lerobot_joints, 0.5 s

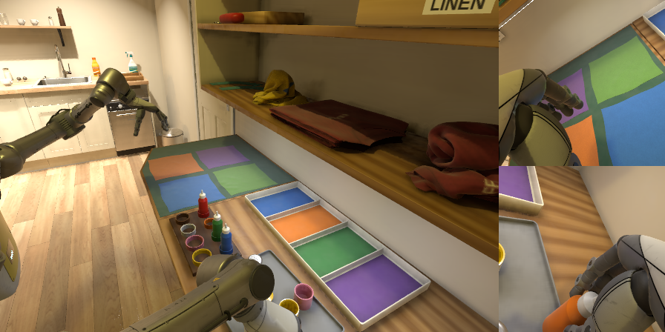R joints 55 104 -61 95 -109 63 -114, 543 -623 95, 0 0 -100, 64 -76 0, 28, tips 15 26 134, 26 70 136, 6 71 135, -11 44 64. L joints 74 62 -34 116 70 -103 61, 637 243 303, 0 0 -100, -100 0 0, 104, tips 9 10 133, 25 -112 135, 7 -113 135, -11 -113 131. Torso joints 583. Base. Camera 280 -839 699, 56 69 -46, 78 -62 2
{"right_j1.pos": 54.6, "right_j2.pos": 103.8, "right_j3.pos": -60.8, "right_j4.pos": 94.8, "right_j5.pos": -109.2, "right_j6.pos": 63.3, "right_j7.pos": -113.9, "right_grip.pos": 27, "right_thumb_x.pos": 14.6, "right_thumb_y.pos": 26.5, "right_thumb_z.pos": 134.0, "right_index_x.pos": 25.5, "right_index_y.pos": 70.3, "right_index_z.pos": 135.7, "right_middle_x.pos": 6.1, "right_middle_y.pos": 71.1, "right_middle_z.pos": 135.0, "right_ring_x.pos": -10.8, "right_ring_y.pos": 43.9, "right_ring_z.pos": 64.5, "left_j1.pos": 74.0, "left_j2.pos": 62.0, "left_j3.pos": -34.3, "left_j4.pos": 116.5, "left_j5.pos": 70.4, "left_j6.pos": -103.3, "left_j7.pos": 60.7, "left_grip.pos": 100, "left_thumb_x.pos": 8.8, "left_thumb_y.pos": 9.9, "left_thumb_z.pos": 133.1, "left_index_x.pos": 24.9, "left_index_y.pos": -112.5, "left_index_z.pos": 134.8, "left_middle_x.pos": 6.5, "left_middle_y.pos": -112.6, "left_middle_z.pos": 135.3, "left_ring_x.pos": -11.3, "left_ring_y.pos": -113.2, "left_ring_z.pos": 131.3, "t1.pos": 582.7, "forward.pos": 0.0, "left.pos": 0.0, "turn_left.pos": 0.0}

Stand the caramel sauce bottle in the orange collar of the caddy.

{"right_j1.pos": 59.9, "right_j2.pos": 104.5, "right_j3.pos": -55.6, "right_j4.pos": 96.5, "right_j5.pos": -106.3, "right_j6.pos": 72.7, "right_j7.pos": -117.3, "right_grip.pos": 13, "right_thumb_x.pos": 15.6, "right_thumb_y.pos": 48.4, "right_thumb_z.pos": 128.0, "right_index_x.pos": 23.9, "right_index_y.pos": 58.7, "right_index_z.pos": 132.5, "right_middle_x.pos": 5.9, "right_middle_y.pos": 60.7, "right_middle_z.pos": 131.1, "right_ring_x.pos": -10.8, "right_ring_y.pos": 45.8, "right_ring_z.pos": 60.5, "left_j1.pos": 74.0, "left_j2.pos": 62.0, "left_j3.pos": -34.3, "left_j4.pos": 116.4, "left_j5.pos": 70.4, "left_j6.pos": -103.3, "left_j7.pos": 60.6, "left_grip.pos": 100, "left_thumb_x.pos": 8.8, "left_thumb_y.pos": 9.9, "left_thumb_z.pos": 133.1, "left_index_x.pos": 24.9, "left_index_y.pos": -112.5, "left_index_z.pos": 134.8, "left_middle_x.pos": 6.5, "left_middle_y.pos": -112.6, "left_middle_z.pos": 135.3, "left_ring_x.pos": -11.3, "left_ring_y.pos": -113.2, "left_ring_z.pos": 131.3, "t1.pos": 582.7, "forward.pos": 0.0, "left.pos": 0.0, "turn_left.pos": 0.0}
